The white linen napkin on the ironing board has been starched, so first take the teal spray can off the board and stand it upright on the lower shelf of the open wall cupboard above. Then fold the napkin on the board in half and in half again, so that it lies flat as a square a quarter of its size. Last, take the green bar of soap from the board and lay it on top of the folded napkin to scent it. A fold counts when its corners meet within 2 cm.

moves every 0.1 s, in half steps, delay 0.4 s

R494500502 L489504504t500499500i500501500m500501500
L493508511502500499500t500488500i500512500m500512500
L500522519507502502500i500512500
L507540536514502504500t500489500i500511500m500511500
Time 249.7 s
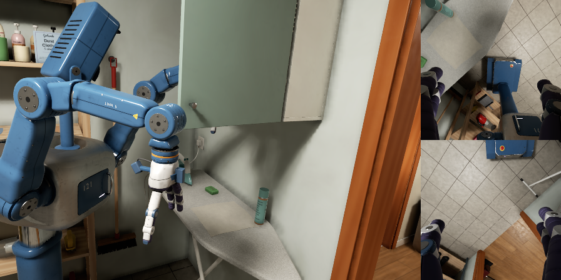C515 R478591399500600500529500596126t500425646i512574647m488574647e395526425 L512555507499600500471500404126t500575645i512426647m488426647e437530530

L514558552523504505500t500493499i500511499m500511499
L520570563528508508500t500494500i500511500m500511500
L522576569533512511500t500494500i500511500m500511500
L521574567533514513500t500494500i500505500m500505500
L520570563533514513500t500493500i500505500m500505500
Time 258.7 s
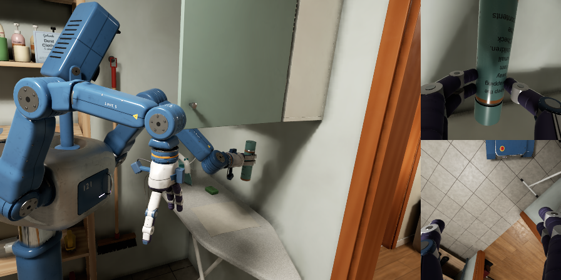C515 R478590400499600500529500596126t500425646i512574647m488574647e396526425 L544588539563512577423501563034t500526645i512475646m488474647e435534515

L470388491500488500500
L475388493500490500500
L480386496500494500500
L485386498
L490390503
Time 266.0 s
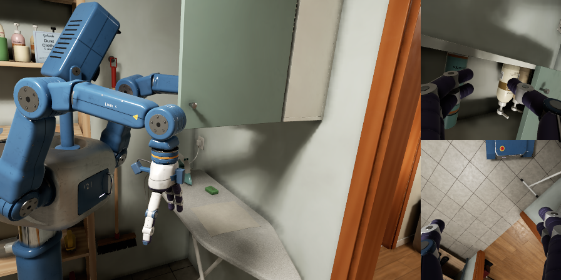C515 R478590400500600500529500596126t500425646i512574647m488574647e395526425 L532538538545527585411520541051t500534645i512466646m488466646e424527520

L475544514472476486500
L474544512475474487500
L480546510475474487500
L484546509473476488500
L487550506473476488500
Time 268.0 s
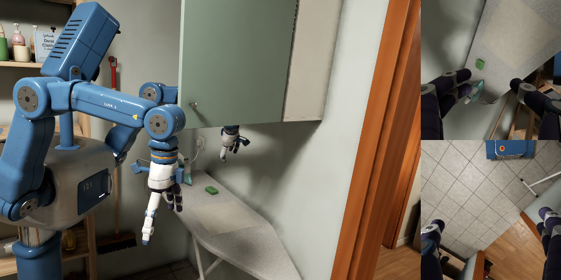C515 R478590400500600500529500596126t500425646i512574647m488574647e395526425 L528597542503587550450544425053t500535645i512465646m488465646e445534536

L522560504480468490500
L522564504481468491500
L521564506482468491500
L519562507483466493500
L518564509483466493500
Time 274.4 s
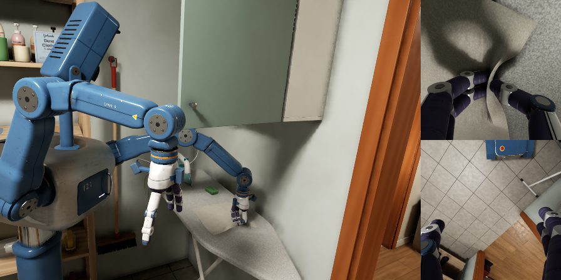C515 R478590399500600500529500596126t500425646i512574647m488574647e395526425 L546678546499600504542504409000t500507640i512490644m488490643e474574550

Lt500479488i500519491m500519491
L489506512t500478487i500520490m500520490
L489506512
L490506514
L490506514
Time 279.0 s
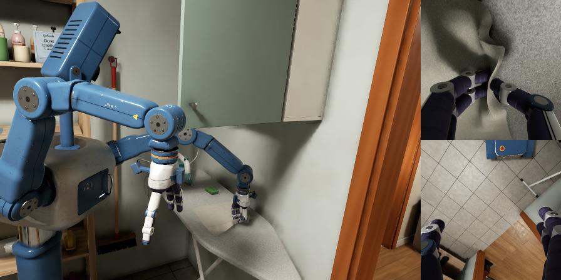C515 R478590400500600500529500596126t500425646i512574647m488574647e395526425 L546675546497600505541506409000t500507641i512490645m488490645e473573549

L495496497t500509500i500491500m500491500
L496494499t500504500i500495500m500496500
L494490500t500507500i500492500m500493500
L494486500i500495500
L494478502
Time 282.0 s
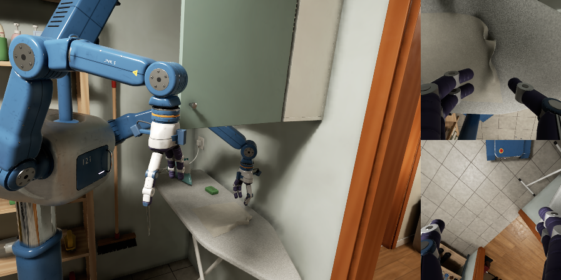C515 R478568400499600500529500596126t500425646i512574647m488574647e395503425 L547645544498600505542505409048t500533646i512468647m488468647e472546549

L483500514500520500500
L482504516502528499500
L481504521502534499500
L479504521500536500500
L480504523500538500500
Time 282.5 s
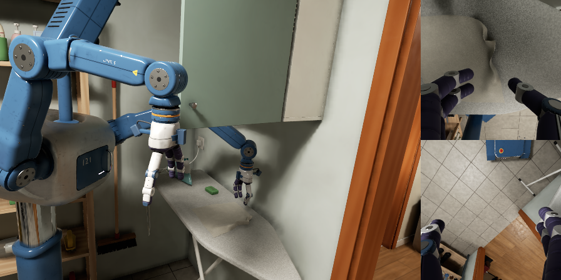C515 R478568400500600500529500596126t500425646i512574647m488574647e395503425 L546645545498600504534505406048t500533646i512468647m488468647e471545550

L480504523500536500500
L479504521500538500500
L479504521500538500500
L481504521501536502500
L481504521501536502500
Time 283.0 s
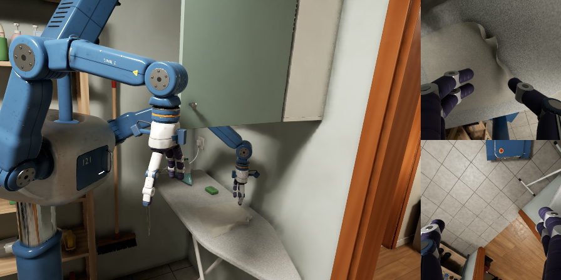C515 R478568400500600500529500596126t500425646i512574647m488574647e395503425 L543647549500600504501504400048t500533646i512468647m488468647e470543554

L479504521500538500500
L478504524500538500500
R494498502 L480502523502536499500
L480504523502536499500
L479504521500536500500
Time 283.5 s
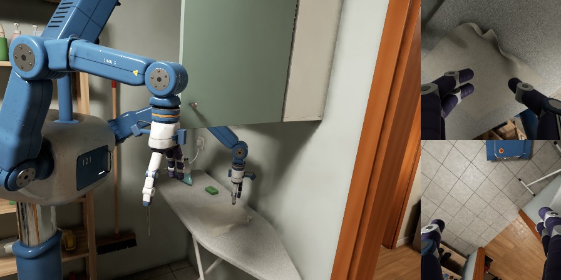C515 R478568400499600500529500596126t500425646i512574647m488574647e395503425 L539649553500600503466503406048t500533646i512468647m488468647e468542559

L479504521501536502500
L479504521501536502500
L480504523500538500500
L478504524500538500500
L477504522500536500500
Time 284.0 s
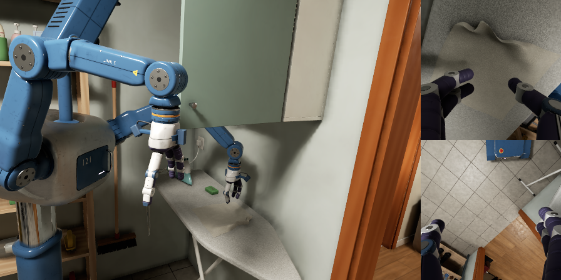C515 R478568400500600500529500596126t500425646i512574647m488574647e395503425 L536651557501600502435503424048t500533646i512468647m488468647e466541565

L479502521501534502500
L481502519501530502500
L484500516502522499500
L487498512502512499500
L488498510501506502500
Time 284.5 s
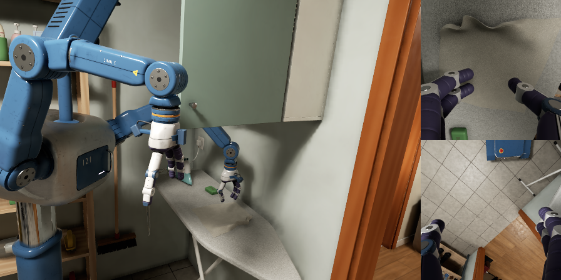C515 R478568400500600500529500596126t500425646i512574647m488574647e395503425 L532653561502600501413502450048t500533646i512468647m488468647e464541570

L490498509501504502500
hold
hold
L489496506502498499500
hold
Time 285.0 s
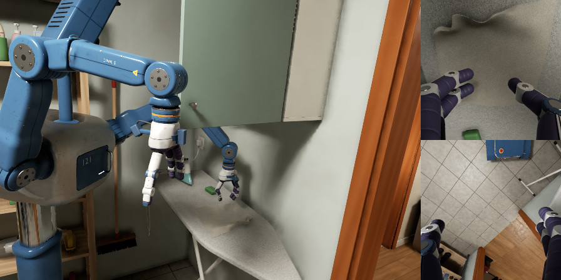C515 R478568400500600500529500596126t500425646i512574647m488574647e395503425 L531654563501600500407501463048t500533646i512468647m488468647e464542572

L492496507
L492500507
L492514507
L492534509
L495554510
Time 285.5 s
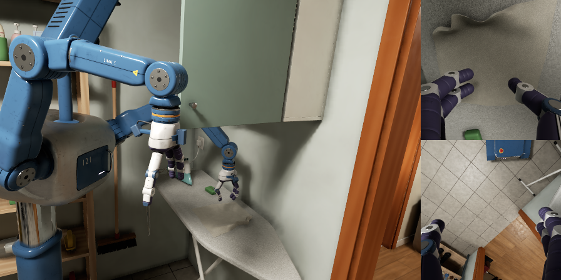C515 R478568400500600500529500596126t500425646i512574647m488574647e395503425 L531654563502600501407502462048t500533646i512468647m488468647e463542572

L494566508
L494566506
L494554506
L492538507
L492518507
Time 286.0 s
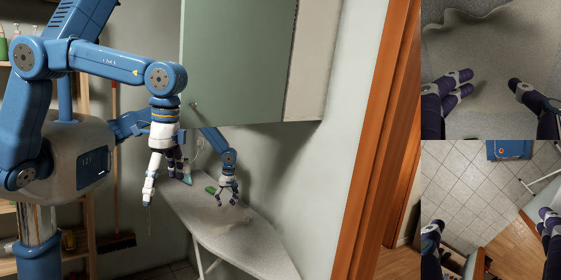C515 R478568400500600500529500596126t500425646i512574647m488574647e395503425 L531665564501600501407501462048t500533646i512468647m488468647e468548569

L492506507
hold
hold
hold
hold
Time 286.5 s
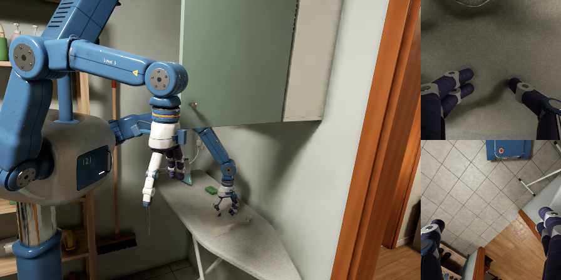C515 R478568400500600500529500596126t500425646i512574647m488574647e395503425 L531675564501600501407502462048t500533646i512468647m488468647e471555567

L492498507
L492502507
L494504506
L493502504
L493502504
L491502505
Lt500500499
L494502506
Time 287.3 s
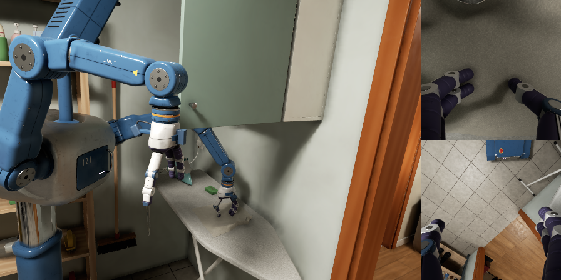C515 R478568400500600500529500596126t500425646i512574647m488574647e395503425 L531676564502600501407502462048t500533646i512468647m488468647e472556566

Lt500502500
L494502506t500497500i500503500m500503500
Lt500489498i500508498m500508498
Lt500481496i500514497m500514497
Lt500481495i500514497m500515497
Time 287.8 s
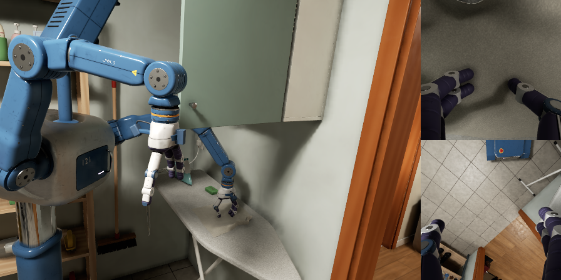C515 R478568400500600500529500596126t500425646i512574647m488574647e395503425 L531677564501600501407502463047t500533645i512469647m488469647e472557566

L492502507t500491498i500508499m500510499
Lt500498501
Lt500502502i500500501
L489502506t500503503i500499502m500502501
Lt500504502
L489504506i500498501
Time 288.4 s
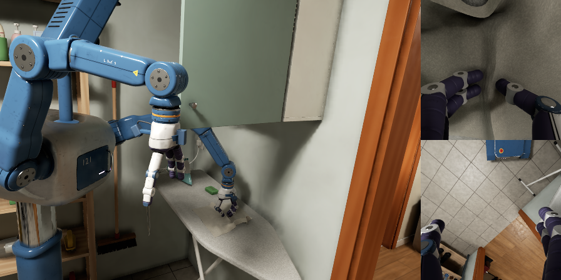C515 R478568400500600500529500596126t500425646i512574647m488574647e395503425 L532677564502600501407502462016t500514641i512483644m488480644e472557566

Lt500504502m500501501
Lt500507502i500494501m500497501
L490504507t500509502i500493501m500495501
Lt500510502i500492501m500494501
L492504507t500508502i500495501m500496501
Lt500507502
Lt500501501i500500501m500500501
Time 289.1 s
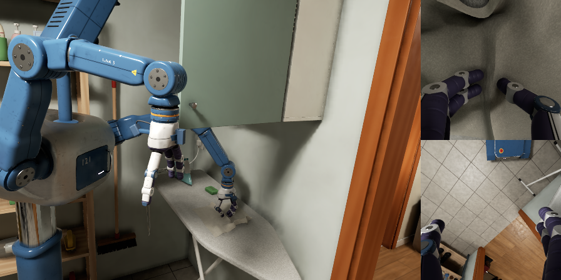C515 R478568400500600500529500596126t500425646i512574647m488574647e395503425 L531677564502600501407502463021t500518644i512481645m488480645e472557566

L492502507502498499500t500494499i500505499m500505499
Lt500486495i500511497m500511497
Lt500475489i500520493m500520493
L492502507t500476488i500520492m500521492
L492500507502500499500t500481490i500517493m500518493
Lt500487494i500512496m500514495
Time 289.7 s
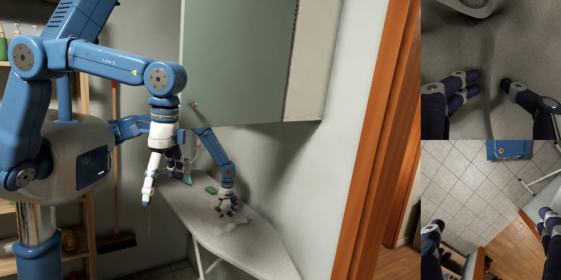C515 R478568399500600500529500596126t500425646i512574647m488574647e395503425 L531677564502600501407502462023t500519644i512479646m488479646e472557566

L492500507t500490496i500509497m500511497
Lt500486493i500512495m500514495
L492502507t500486493i500512495
L492504507502498499500t500482490i500516493m500518493
Lt500481489i500517492m500519492
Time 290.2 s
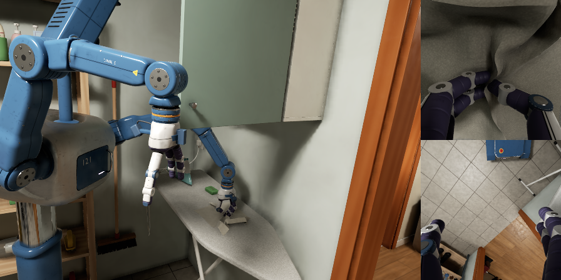C515 R478568400500600500529500596126t500425646i512574647m488574647e395503425 L531678564503600501407503463000t500504639i512492642m488490643e472557566

Li500517492
L492502507500500500500t500480488i500518492m500520491
Li500518491
L492504507
L492504507
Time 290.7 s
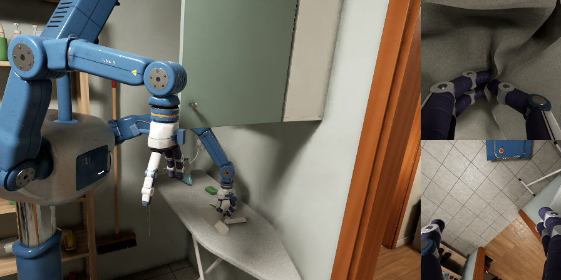C515 R478568400500600500529500596126t500425646i512574647m488574647e395503425 L531678564504600502407504462000t500503640i512493643m488491644e472557566

Li500518491m500521490
L492502507
hold
Lt500479487
hold
hold
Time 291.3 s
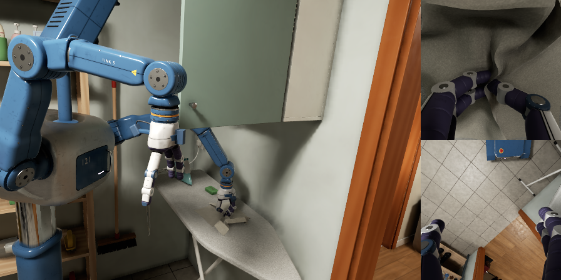C515 R478568399500600500529500596126t500425646i512574647m488574647e395503425 L531677564504600501407504463000t500503640i512493644m488491644e472556566

Li500519490
L492502507501498502500
L494502506499498504500
L494502508500498506500
L497502511
L500502513501498502500t500482489i500517492m500519492
L503502516t500493497i500507497m500509497
L503504518t500509503i500494501m500496501
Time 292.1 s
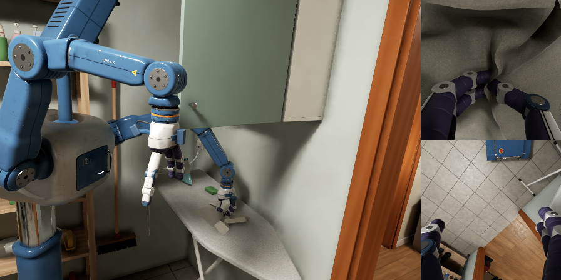C515 R478568400500600500529500596126t500425646i512574647m488574647e395503425 L531677564502600501407503462000t500503641i512493644m488491644e472557566

L505504517t500515504i500489502m500491502
L505504517t500519505i500485503m500486503
L503504516t500518504i500484504m500484504
L501504516t500519503i500483503m500483503
L501504516t500517503i500484503m500484503
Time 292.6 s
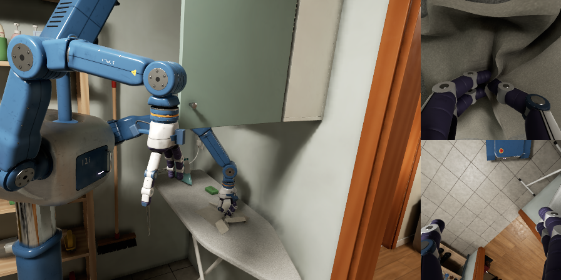C515 R478568399500600500529500596126t500425646i512574647m488574647e395503425 L533677565501600501408501462000t500507642i512493644m488492644e473559565

L502504518t500517502i500483502m500483502
L502504518t500513501i500486501m500486501
L501504516t500513501i500486501m500486501
L500502515i500489500m500488500
L500502515t500509500i500488500m500488500
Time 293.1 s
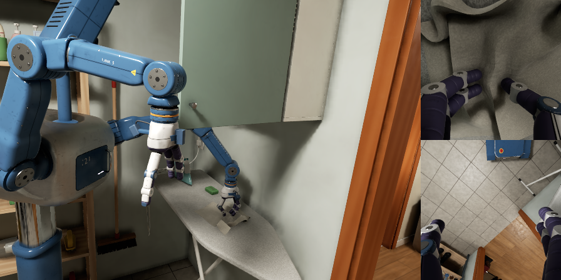C515 R478568399500600500529500596126t500425646i512574647m488574647e395503425 L536677567501600500408501462032t500526645i512476646m488477646e473561565

L500502515t500495499i500504499m500504499
L498502515t500479495i500518497m500518497
L501500516t500467490i500528494m500527494
L500500515
L497496511t500487496i500514497m500514497
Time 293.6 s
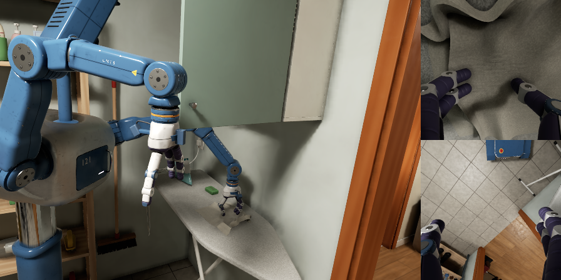C515 R478568399500600500529500596126t500425646i512574647m488574647e395503425 L538677569501600500408501462057t500538646i512463646m488464646e474562565

L497496509t500499501i500503500m500503500
L494498508t500513506i500489504m500490504
L494500506t500525507i500478505m500478505
Lt500527506i500475504m500475504
Lt500523504i500475503m500475503
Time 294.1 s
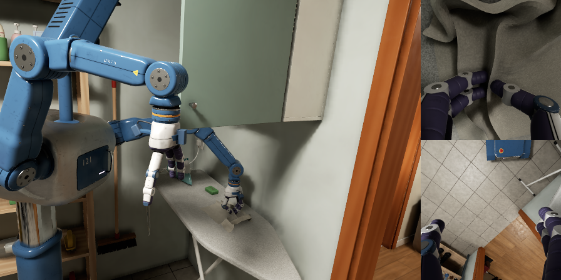C515 R478568400499600500529500596126t500425646i512574647m488574647e395503425 L540678571501600500408501462000t500507637i512490641m488490641e474565565

Lt500519503i500480502m500479502
Lt500516502i500485501m500484501
Lt500516502i500488501m500487501
Lt500515501
L491490505t500508501
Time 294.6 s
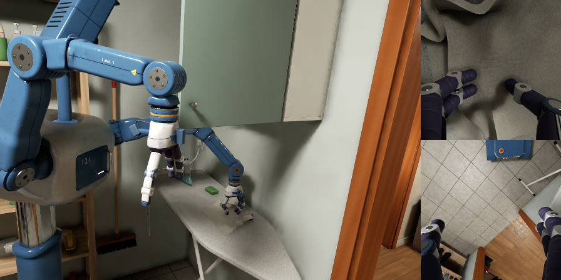C515 R478568399500600500529500596126t500425646i512574647m488574647e395503425 L540677571501600501408501462046t500530644i512468646m488468646e474565565

L487480506t500494500i500507500m500505500
L490460503t500476495i500518498m500517498
L495436491t500464489i500528495m500528495
L506424471t500506501i500501500m500502500
L515428449t500518504
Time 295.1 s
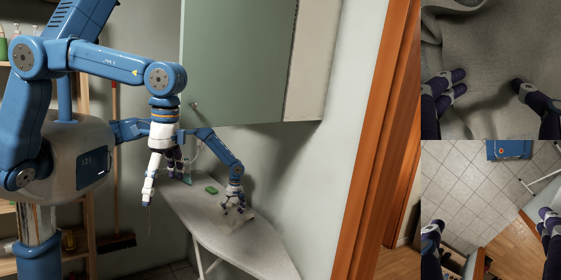C515 R478568400500600500529500596126t500425646i512574647m488574647e395503425 L541676571501600501408501462069t500541646i512456647m488455647e474563565

L524438436501498502500
L528444430
L521454435499500503500
L509466447499500504500
L497476465
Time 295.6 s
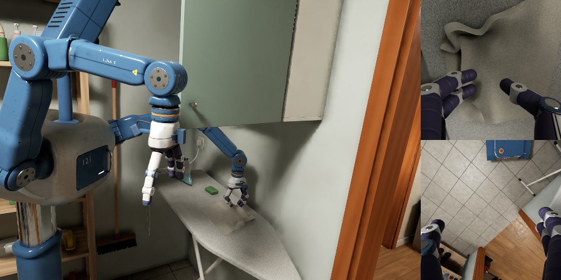C515 R478568400500600500529500596126t500425646i512574647m488574647e395503425 L544660562501600501408501462047t500532645i512467646m488467646e473554560

L490488480
L485496492
hold
hold
hold
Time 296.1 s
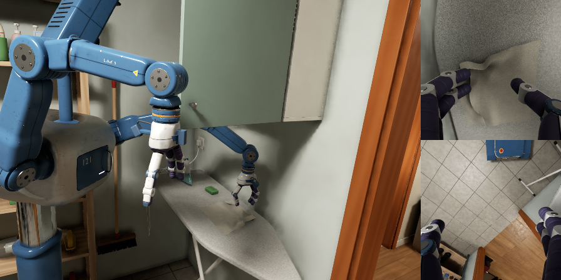C515 R478568400500600500529500596126t500425646i512574647m488574647e395503425 L551650547500600501407500462055t500537646i512464646m488464646e474553550

hold
L480506508501496502500t500511500i500489500m500489500
L481506514500490500500t500523500i500478500m500477500
L486506521499480496500t500527500i500473500m500473500
L488504527498472492500i500478500m500478500
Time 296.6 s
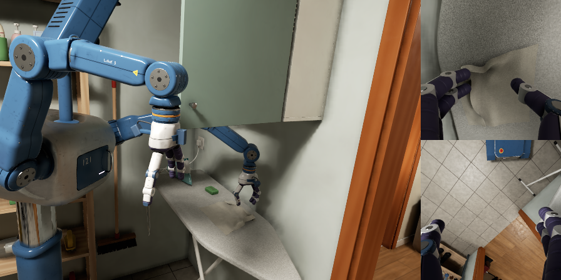C515 R478568400500600500529500596126t500425646i512574647m488574647e395503425 L551650546500600500408500462055t500537646i512464646m488464646e474553550

L487504533499466490500t500514499
L488504535499464490500
L490504535499464490500t500504500
L492504536498464488500t500501500
L492504536498462488500t500499500
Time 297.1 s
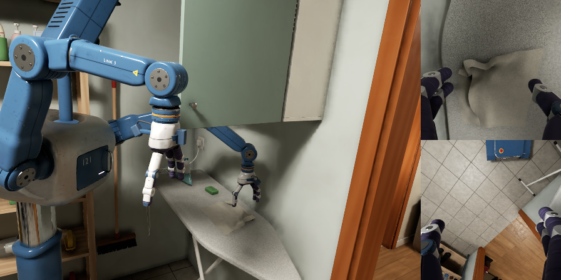C515 R478568400499600500529500596126t500425646i512574647m488574647e395503425 L551651551506600499417504445114t500565646i512435647m488435647e473550555

L491504537498462488500
L491502537498464488500
L491502537499464490500
L490502535499464490500
L489504533499464490500
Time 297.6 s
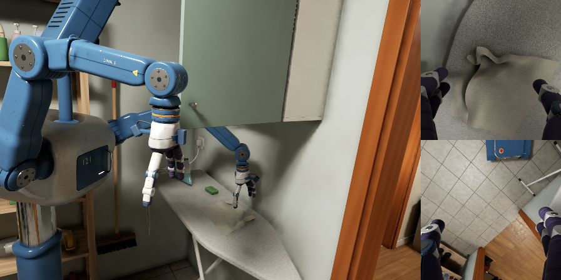C515 R478568400499600500529500596126t500425646i512574647m488574647e395503425 L551653559516599500440510421118t500568646i512433647m488433647e470548562

L490504535499462490500
L488504535499464490500
L488502535499464490500
L488504535499462490500
L487504533499462490500
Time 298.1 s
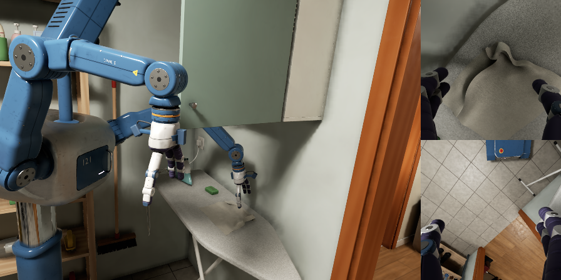C515 R478568400500600500529500596126t500425646i512574647m488574647e395503425 L551655567525597504469512406118t500568645i512433647m488433647e468547568

L487504533499462490500
L487502533499464490500
L487502531499464490500
L485504532498462488500
L485504532499462490500
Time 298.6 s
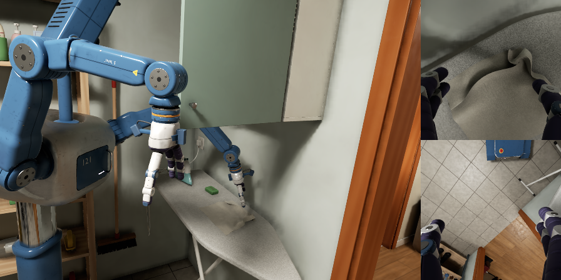C515 R478568400500600500529500596126t500425646i512574647m488574647e395503425 L551657575532594511503511401118t500568645i512433647m488433647e466548573

L484502530499466490500
L486502528500470492500
L485500519500478494500
L487498512501488496500
L486496509501492497500
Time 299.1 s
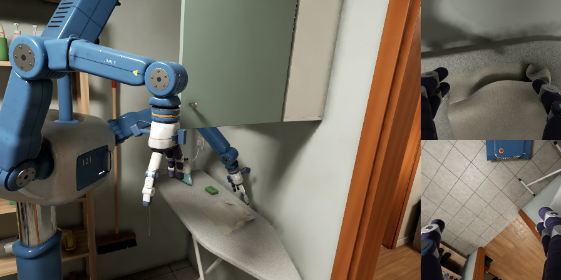C515 R478568400500600500529500596126t500425646i512574647m488574647e395503425 L551659582536591520535506407118t500568645i512433647m488433647e466549575

L486496509
hold
hold
hold
L496506489500504500500t500488500i500511500m500511500
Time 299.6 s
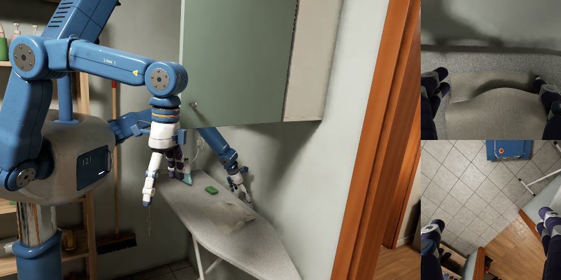C515 R478568400500600500529500596126t500425646i512574647m488574647e395503425 L551659585537590523546504411118t500568645i512433647m488433647e466550575

L509514474501512502500
L520522462503518501500t500490500i500510500m500510500
L525526459503520501500t500495501i500504501m500504501
L523528459500518500500t500503500i500502500m500502500
L517528467500516500500t500502500
L503530484500510500500t500500499i500501499
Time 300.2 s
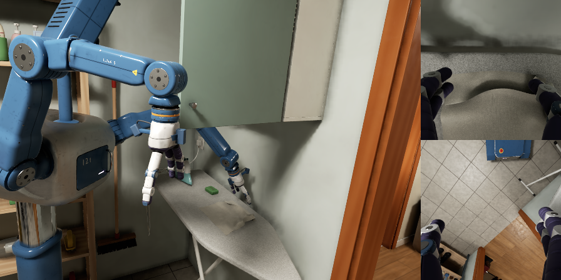C515 R478568400500600500529500596126t500425646i512574647m488574647e395503425 L554662581537590521541505409098t500558646i512442647m488442647e470553570

L490530501t500490500i500506500m500506500
L485524507t500475500i500518500m500518500
L487514506t500500499i500499500m500499500
L487504506502500499500t500507499
Lt500516499
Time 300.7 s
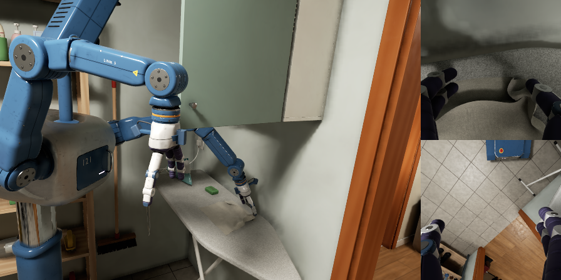C515 R478568400500600500529500596126t500425646i512574647m488574647e395503425 L561671572538591516527505404094t500557646i512446647m488446647e475563561

Lt500508499
Lt500502500
Lt500499500
hold
hold
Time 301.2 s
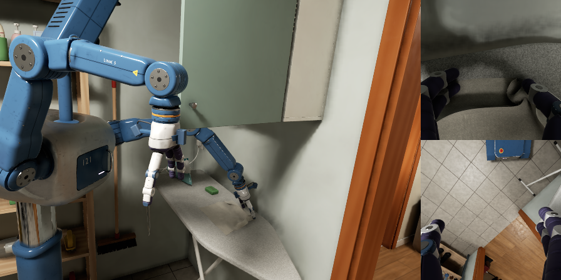C515 R478568400500600500529500596126t500425646i512574647m488574647e395503425 L561675573539591515527505404092t500556645i512447647m488446647e475565561

L487492504
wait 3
L487496504
L489498506
L489498506
L489498506
L491498505
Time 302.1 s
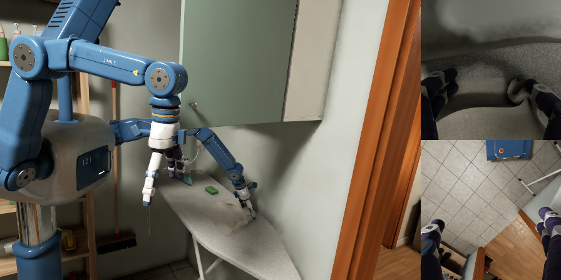C515 R478568400500600500529500596126t500425646i512574647m488574647e395503425 L561675573539591515527505404093t500556645i512446647m488446647e475565561

L491498505
L489498506
L489498506
L492498507502498499500t500502501i500497500m500498500
L495498506501496497500m500497500
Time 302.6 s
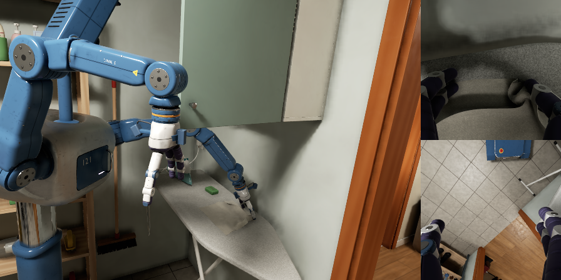C515 R478568400500600500529500596126t500425646i512574647m488574647e395503425 L562676573539591515527505404093t500556645i512446647m488446647e475566560

L500498506501494497500t500504500i500496499m500495499
L502498506t500504500i500497500m500495500
L501496504501496497500t500506500i500496500m500494500
L501494504503494497500t500505499m500496500
L502494506t500506499i500496500m500496500
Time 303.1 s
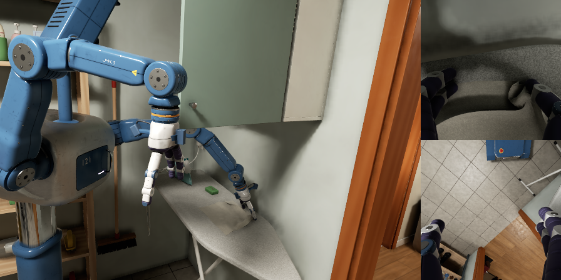C515 R478568399500600500529500596126t500425646i512574647m488574647e395503425 L563676573539591516528505404097t500558646i512444647m488443647e476568560

L501494504501496497500
L499494504501496497500t500506499i500496500m500497500
L497494505503494497500t500502500m500499500
L500494506t500501501i500496500m500497500
L500496506501496497500i500497500
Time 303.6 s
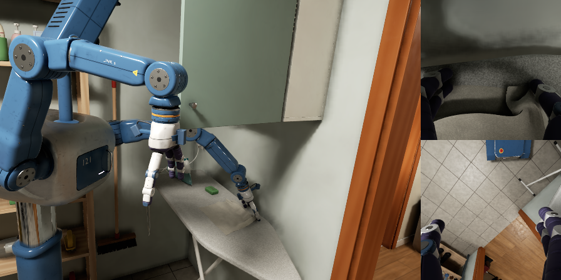C515 R478568400500600500529500596126t500425646i512574647m488574647e395503425 L566676573540590518531505405111t500565645i512438647m488437647e477571558

L497500505502496499500t500502501i500496500m500496500
L495502504
L490502503503496501500t500504500i500496500m500497500
L486504502m500498500
L484504503503496501500t500505499i500496500m500496500
